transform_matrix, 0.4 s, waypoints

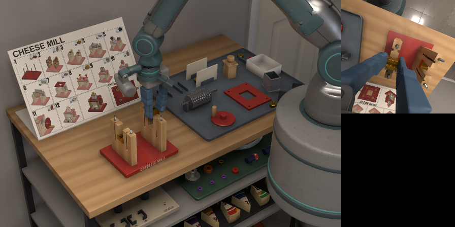R 432 336 146, 0 0 -100, -7 100 0, 26. Base. Camera -759 1073 1165, 67 -46 -59, -56 -83 1
matrix: -0.998 -0.066 -0.004 0.432 -0.066 0.998 -0.004 0.336 0.004 -0.003 -1.000 0.146; gripper: 0.026
base: 0.000 0.000 0.000

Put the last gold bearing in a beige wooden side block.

matrix: -0.998 -0.066 -0.003 0.432 -0.066 0.998 -0.004 0.334 0.004 -0.004 -1.000 0.141; gripper: 0.000
